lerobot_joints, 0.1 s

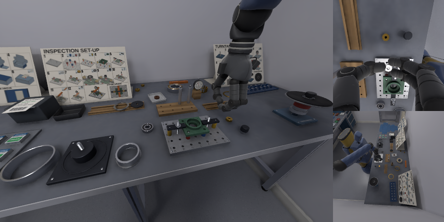R joints 160 44 -123 132 -75 47 -17, 489 -237 98, 0 -1 -100, -99 -12 0, 7, tips 0 -18 159, 15 8 159, -15 17 161. Torso joints 284. Base. Head -3 34. Camera 141 -9 318, 83 -4 -56, -5 -100 0
{"j1.pos": 159.6, "j2.pos": 44.0, "j3.pos": -123.3, "j4.pos": 132.1, "j5.pos": -74.5, "j6.pos": 47.0, "j7.pos": -17.3, "grip.pos": 5, "thumb_x.pos": 0.0, "thumb_y.pos": -17.7, "thumb_z.pos": 159.1, "index_x.pos": 15.2, "index_y.pos": 7.8, "index_z.pos": 159.0, "middle_x.pos": -15.2, "middle_y.pos": 16.6, "middle_z.pos": 161.1, "t1.pos": 283.5, "forward.pos": 0.0, "left.pos": 0.0, "turn_left.pos": 0.0, "pan.pos": -3.0, "tilt.pos": 34.1}

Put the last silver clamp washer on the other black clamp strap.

{"j1.pos": 159.5, "j2.pos": 42.9, "j3.pos": -120.9, "j4.pos": 133.9, "j5.pos": -71.7, "j6.pos": 48.5, "j7.pos": -12.1, "grip.pos": 0, "thumb_x.pos": 0.0, "thumb_y.pos": -14.0, "thumb_z.pos": 157.1, "index_x.pos": 15.2, "index_y.pos": 8.4, "index_z.pos": 158.9, "middle_x.pos": -15.2, "middle_y.pos": 11.5, "middle_z.pos": 158.8, "t1.pos": 283.6, "forward.pos": 0.0, "left.pos": 0.1, "turn_left.pos": 0.0, "pan.pos": -3.0, "tilt.pos": 34.1}
